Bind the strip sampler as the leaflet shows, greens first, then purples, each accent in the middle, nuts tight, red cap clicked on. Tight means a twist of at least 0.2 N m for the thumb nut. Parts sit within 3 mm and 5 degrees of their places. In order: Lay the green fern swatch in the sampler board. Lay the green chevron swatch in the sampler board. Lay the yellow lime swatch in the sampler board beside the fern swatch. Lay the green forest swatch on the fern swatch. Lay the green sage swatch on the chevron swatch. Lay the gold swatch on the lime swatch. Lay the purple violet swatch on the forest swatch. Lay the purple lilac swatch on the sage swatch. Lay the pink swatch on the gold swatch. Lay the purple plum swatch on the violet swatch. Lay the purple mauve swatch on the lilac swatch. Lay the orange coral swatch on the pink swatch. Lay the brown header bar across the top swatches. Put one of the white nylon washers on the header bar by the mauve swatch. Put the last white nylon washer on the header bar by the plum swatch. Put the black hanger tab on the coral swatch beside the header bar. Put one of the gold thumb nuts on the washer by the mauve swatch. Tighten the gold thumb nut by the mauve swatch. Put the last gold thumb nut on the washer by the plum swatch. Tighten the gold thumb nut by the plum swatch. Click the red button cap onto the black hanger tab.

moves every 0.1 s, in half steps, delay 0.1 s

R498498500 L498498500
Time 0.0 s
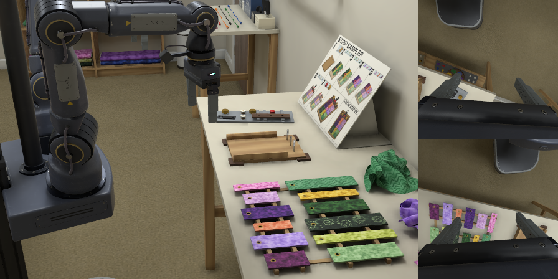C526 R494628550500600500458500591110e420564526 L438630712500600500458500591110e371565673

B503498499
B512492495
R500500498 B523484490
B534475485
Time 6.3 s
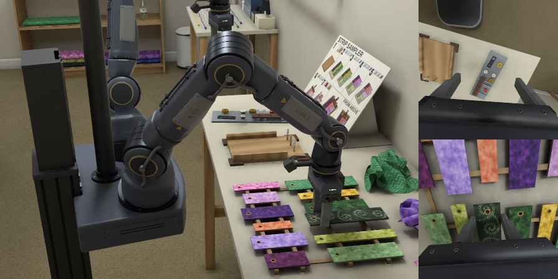C526 R567686522500600500488500599050e507579504 L509630689500600500471500596110e437565659

R498454500
R498466500
R498476498
R498488498
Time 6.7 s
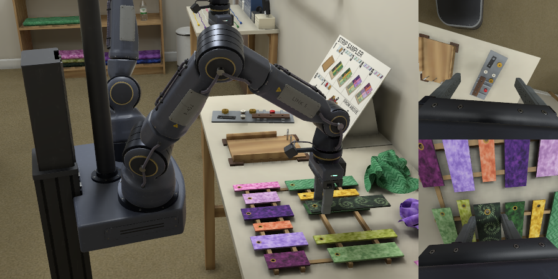C526 R567679522500600500488500599050e503577504 L509630689500600500471500596110e437565659

hold
hold
R497498514500490498500
R497498532500476498500e506504499
R496498559498456500500
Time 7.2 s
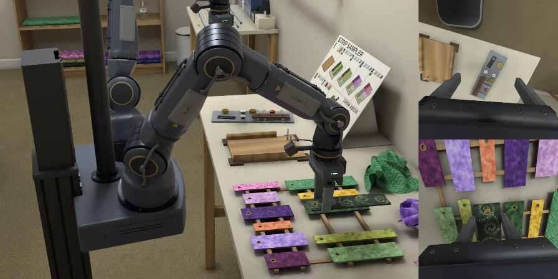C526 R566678524500600500484500599050e503577505 L509630689500600500471500596110e437565659

R492500579500442500500
R490498603500424500500
R490496618500414500500
R491496628500408500500
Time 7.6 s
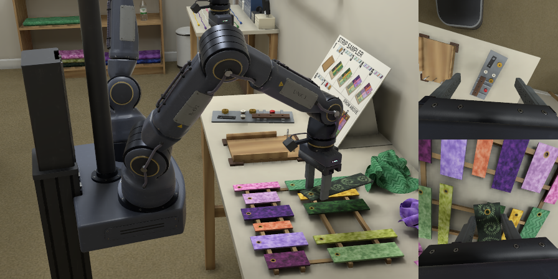C526 R565678545500600500435500576050e509579508 L509630689500600500471500596110e437565659

R492498625500408500500
R490498626502406500500
R491498628502406500500
R491498628502406498500e553538553
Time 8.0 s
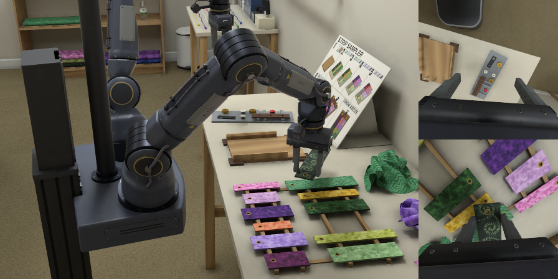C526 R564678571500600500402500519050e518584517 L509630689500600500471500596110e437565659

R490498626500406498500e554544559
R490498626500406500500
R491498628500406500500
R491498628502406500500
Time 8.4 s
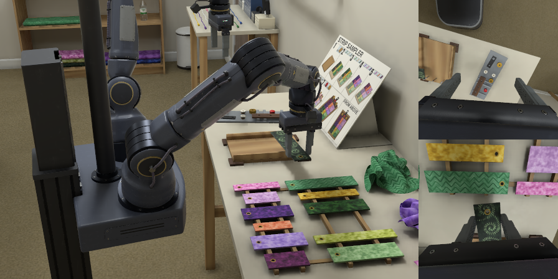C526 R562678594500600500408499462050e529593531 L509630689500600500471500596110e437565659

R491498628502406500500
R490498624502408498500
R490498624502408498500
R491498615500414498500
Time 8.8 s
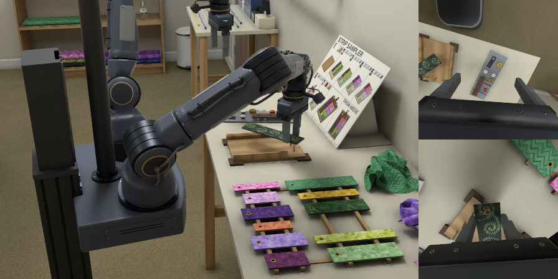C526 R560678623500600500459500409050e533603551 L509630689500600500471500596110e437565659

R492498605500422500500
R494502583502436500500
R494508565502450500500
R496516537502470498500
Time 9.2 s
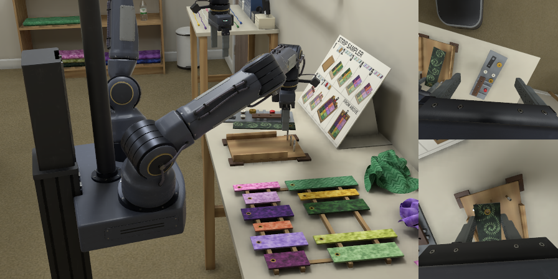C526 R559678640500600500501500400050e531612569 L509630689500600500471500596110e437565659

R497520514
R500512500502498500500
R500504496
hold
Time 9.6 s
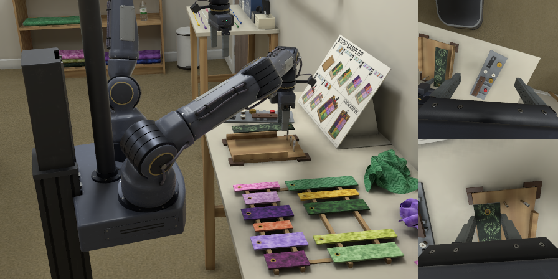C526 R559681644500600500510500401050e531614570 L509630689500600500471500596110e437565659

hold
R498498498
hold
R500500498
R502502500
R502506500
